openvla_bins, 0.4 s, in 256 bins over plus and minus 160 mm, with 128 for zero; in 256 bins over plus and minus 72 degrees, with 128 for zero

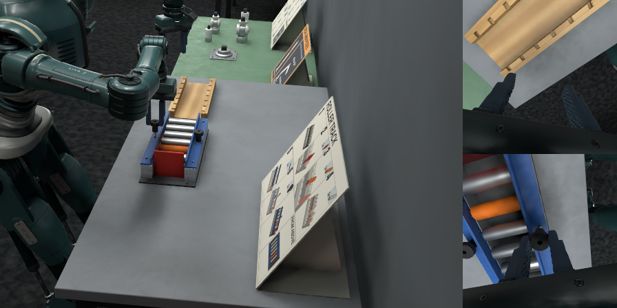R -209 -92 1693, -5 87 49, -99 -9 5, 25. L -192 -340 2038, -5 87 48, -81 24 -53, 66. Base. Camera 858, 5 -87 -49

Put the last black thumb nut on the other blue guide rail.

127 130 130 128 128 128 33 128 128 128 128 128 128 153 128 128 128
